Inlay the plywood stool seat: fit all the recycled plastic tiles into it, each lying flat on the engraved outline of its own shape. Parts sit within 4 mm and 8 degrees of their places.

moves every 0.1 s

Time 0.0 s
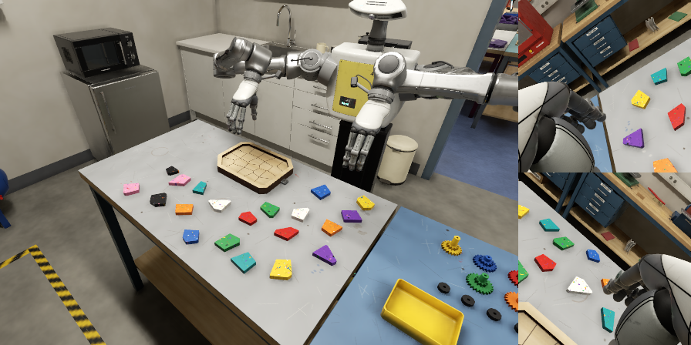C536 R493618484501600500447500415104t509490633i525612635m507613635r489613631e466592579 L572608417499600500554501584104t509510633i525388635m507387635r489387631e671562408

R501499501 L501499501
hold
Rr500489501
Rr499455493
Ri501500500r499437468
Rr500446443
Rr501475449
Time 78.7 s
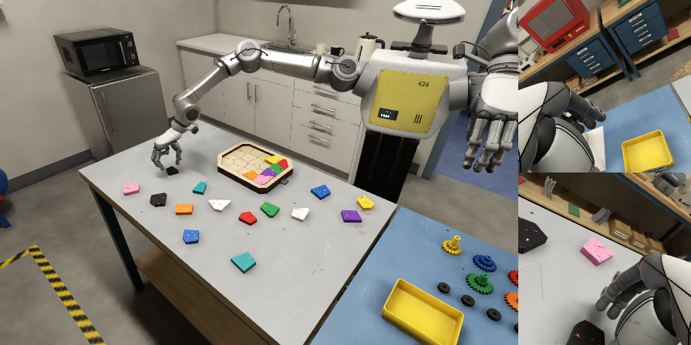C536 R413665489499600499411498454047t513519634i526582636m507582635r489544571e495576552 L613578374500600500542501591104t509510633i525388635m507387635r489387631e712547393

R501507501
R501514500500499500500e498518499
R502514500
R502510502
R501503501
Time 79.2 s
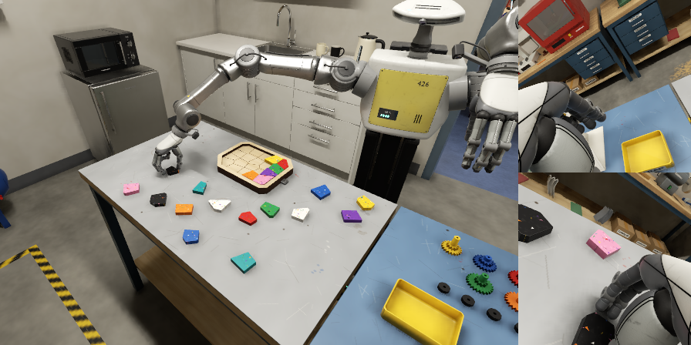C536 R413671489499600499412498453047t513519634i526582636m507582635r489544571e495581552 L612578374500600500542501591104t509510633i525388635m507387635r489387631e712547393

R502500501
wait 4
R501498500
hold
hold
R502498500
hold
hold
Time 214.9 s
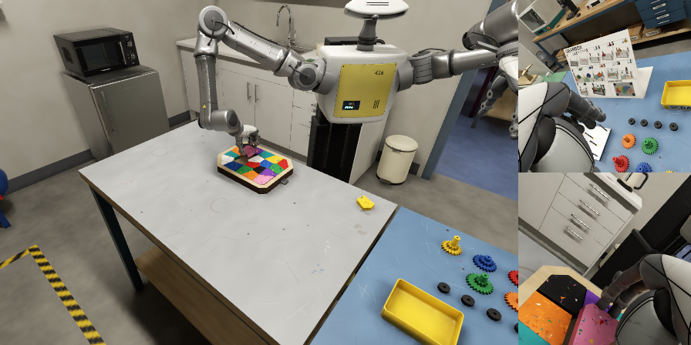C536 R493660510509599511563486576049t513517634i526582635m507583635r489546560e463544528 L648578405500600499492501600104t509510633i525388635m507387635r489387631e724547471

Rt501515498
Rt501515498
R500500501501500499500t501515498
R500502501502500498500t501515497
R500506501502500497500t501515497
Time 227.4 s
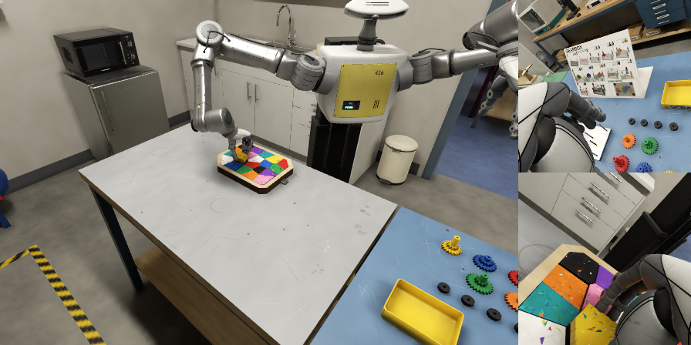C536 R485661500501600502565498576040t514522634i526578635m507578635r489547560e458558541 L648578405500600499492501600104t509510633i525388635m507387635r489387631e724547472

R502505500t500515497
R502504501500499501500t500515497
R501502502t500515497
R501503502t500514497
R501503502t500514497
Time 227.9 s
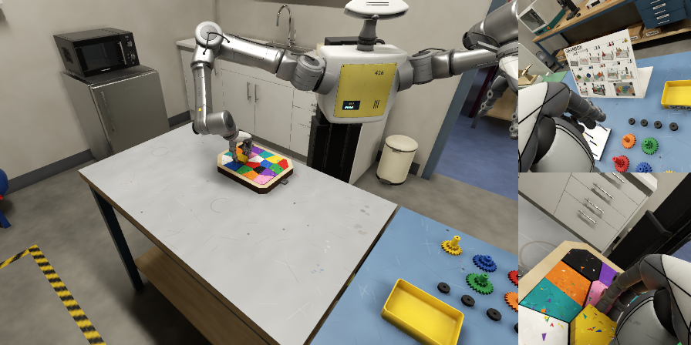C536 R485663500500600503564498577040t514522634i526578635m507578635r489547560e458559538 L648578405500600499492501600104t509510633i525388635m507387635r489387631e724547471

Rt500515497
Rt500515497
Rt499515497
Rt499515498
Rt500508499i500496499m500496499
Rt500501500i500499500m500499500
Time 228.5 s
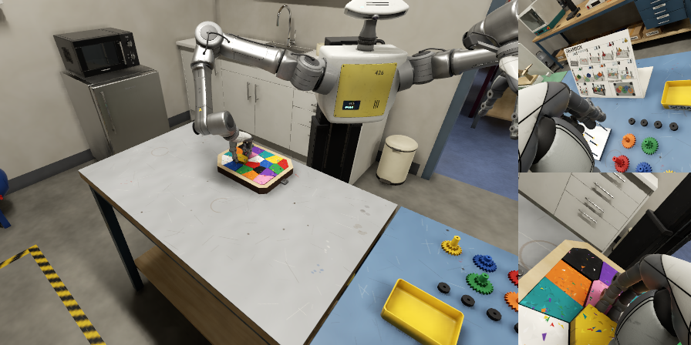C536 R486664500500600502564498577040t514522634i526579635m507578635r489547560e458558538 L648578405500600499492501600104t509510633i525388635m507387635r489387631e724547471

Rt500499500i500501500m500501500
hold
Rt500499500i500501500m500501500
Rt500498500i500501500m500501500
Rt499496500i500502500m500502500
Ri500502500
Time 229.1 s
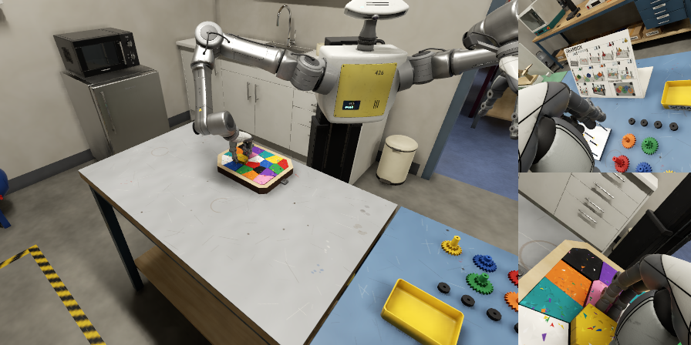C536 R486664500500600502564498577044t514521634i526581635m507581636r489547560e458558538 L648578405500600499492501600104t509510633i525388635m507387635r489387631e724547471

Rt499495500
hold
Rt499496500
hold
Rt499497500
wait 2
R501490500
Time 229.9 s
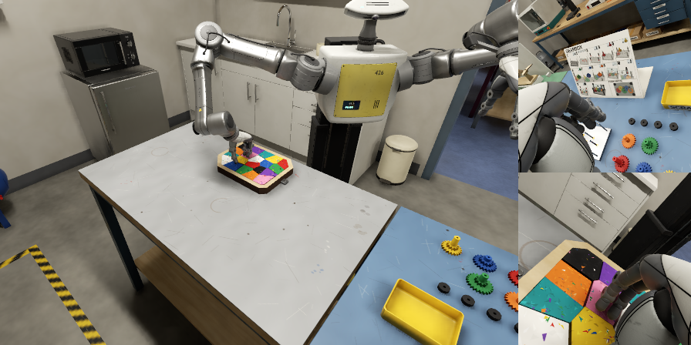C536 R486664500500600502564498577049t513517633i526583635m507582635r489547560e458558538 L648578405500600499492501600104t509510633i525388635m507387635r489387631e724547471

R501478500
R500463501t500501501m500501500r500498504
R499452501500501500500t500502501r500497507
R499443500500503500500t500503500r500497507
R498438500501505500500r500499506e508498527
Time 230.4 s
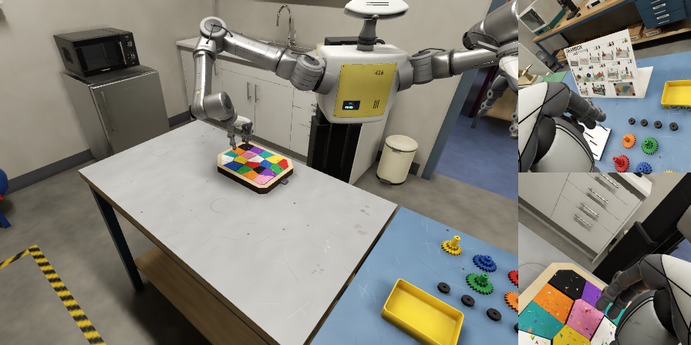C536 R485644500500600502565499576049t513517634i526583635m507583636r489544566e461556551 L648578405500600499492501600104t509510633i525388635m507387635r489387631e724547472

R495437501501508500500r500500504e508500526
R490439501501513500500r500500503e508499523
R480444500500521501500e509496521
R470451499500530501500e509496519
R462467498500538501500e508498517
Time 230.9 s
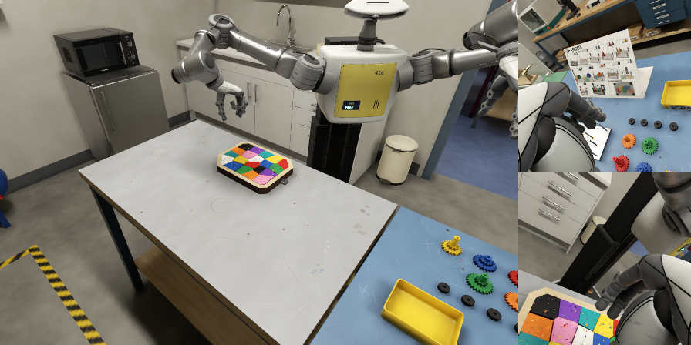C536 R478616499500600502582499557048t513519634i526583635m507583636r489544571e466555564 L648578405500600499492500600104t509510633i525388635m507387635r489387631e724547471

R457483498500542501500
R454494499500544501500
R454497499499544501500e507498512
R459498499499541501500e505501511
R465498499499535501500e505501510
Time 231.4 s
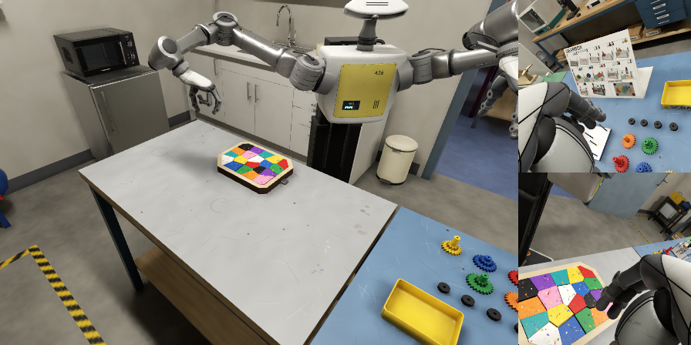C536 R455610498501600502599499485048t513519634i526583635m507583636r489544571e470554571 L648578405500600499492501600104t509510633i525388635m507387635r489387631e724547471

R474499499499527501500
R482499499499519502500
R491499500499510502500
hold
hold
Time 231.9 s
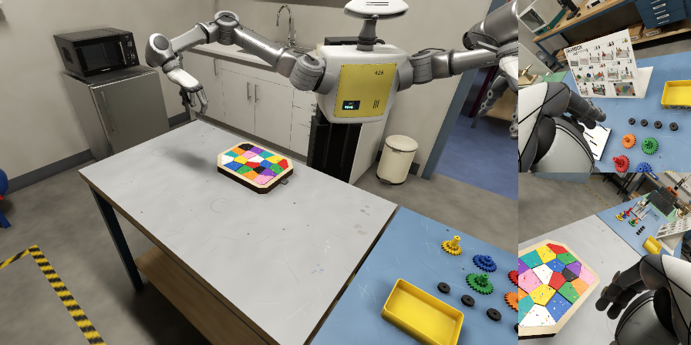C536 R444610497500600501587500451048t513519634i526583635m507583636r489544571e471553573 L648578405500600499492501600104t509510633i525388635m507387635r489387631e724547471

hold
hold
hold
R501499502
hold
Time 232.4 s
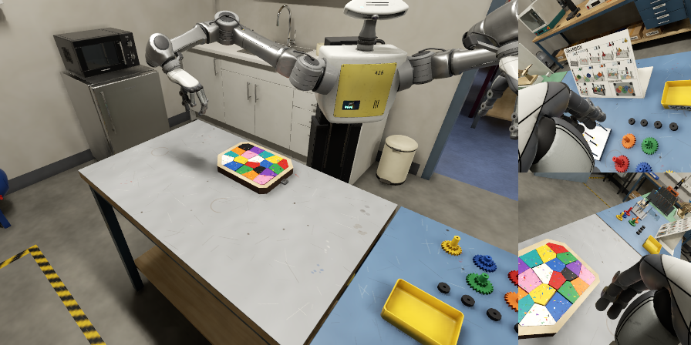C536 R444610497500600501587500451048t513519634i526583635m507583636r489544571e471553573 L648578405500600499492501600104t509510633i525388635m507387635r489387631e724547471

hold
hold
hold
hold
hold
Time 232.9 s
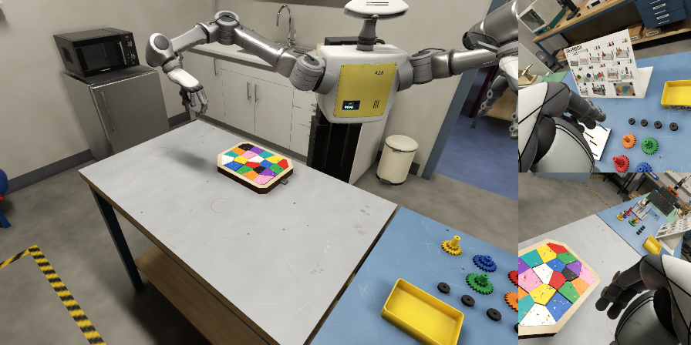C536 R444610497500600501587500451048t513519634i526583635m507583636r489544571e471553574 L648578405500600499492501600104t509510633i525388635m507387635r489387631e724547471

done
